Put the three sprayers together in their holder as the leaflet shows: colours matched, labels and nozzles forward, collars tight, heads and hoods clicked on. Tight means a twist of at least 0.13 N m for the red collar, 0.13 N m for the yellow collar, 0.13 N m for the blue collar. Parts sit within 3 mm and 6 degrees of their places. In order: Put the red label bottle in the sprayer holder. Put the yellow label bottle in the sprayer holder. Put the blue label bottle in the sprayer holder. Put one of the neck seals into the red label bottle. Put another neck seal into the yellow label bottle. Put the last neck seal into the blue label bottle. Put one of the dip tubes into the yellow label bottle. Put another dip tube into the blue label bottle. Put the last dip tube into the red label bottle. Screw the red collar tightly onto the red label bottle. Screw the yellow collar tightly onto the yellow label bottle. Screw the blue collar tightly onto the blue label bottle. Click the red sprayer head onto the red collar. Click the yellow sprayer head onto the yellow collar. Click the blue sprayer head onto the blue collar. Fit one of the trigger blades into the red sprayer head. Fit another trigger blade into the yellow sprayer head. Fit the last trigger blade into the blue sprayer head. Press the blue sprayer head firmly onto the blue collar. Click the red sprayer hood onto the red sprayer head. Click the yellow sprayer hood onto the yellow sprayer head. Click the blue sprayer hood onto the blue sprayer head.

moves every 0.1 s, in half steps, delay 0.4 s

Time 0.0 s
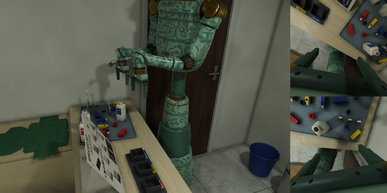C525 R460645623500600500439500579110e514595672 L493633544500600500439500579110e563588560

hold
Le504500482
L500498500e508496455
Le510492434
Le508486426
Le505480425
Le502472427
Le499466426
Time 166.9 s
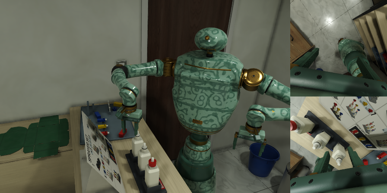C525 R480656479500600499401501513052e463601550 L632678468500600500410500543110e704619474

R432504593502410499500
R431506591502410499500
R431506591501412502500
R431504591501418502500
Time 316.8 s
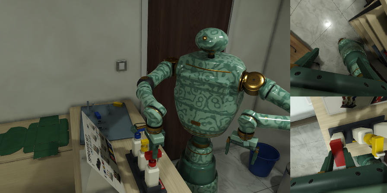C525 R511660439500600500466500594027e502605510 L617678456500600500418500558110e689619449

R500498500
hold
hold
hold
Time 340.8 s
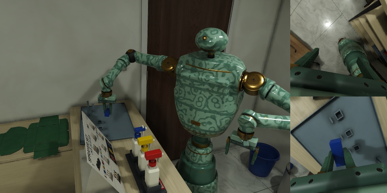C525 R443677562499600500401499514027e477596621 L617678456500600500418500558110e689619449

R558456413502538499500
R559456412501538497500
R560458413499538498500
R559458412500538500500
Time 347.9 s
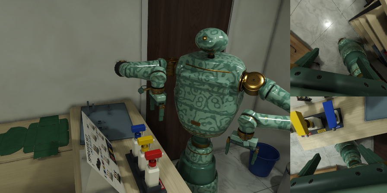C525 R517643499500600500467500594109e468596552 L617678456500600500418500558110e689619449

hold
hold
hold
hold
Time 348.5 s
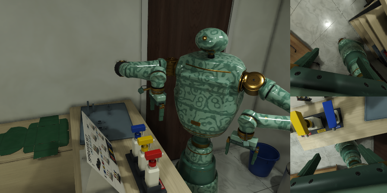C525 R517643499500600500467500594109e468596552 L617678456500600500418500558110e689619449

done
